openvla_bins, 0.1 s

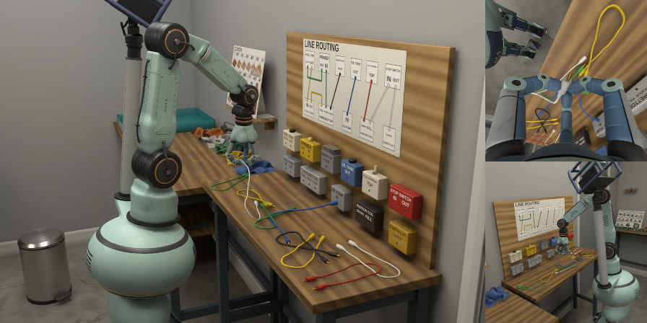R 4 10 1804, 0 94 35, 94 -12 33, 10, tips 0 -16 132, 8 6 130, -10 7 131. Base. Camera 714, -2 -96 -29

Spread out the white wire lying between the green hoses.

124 137 137 126 128 127 0 128 128 128 128 128 128 128 128 128 128 128 128
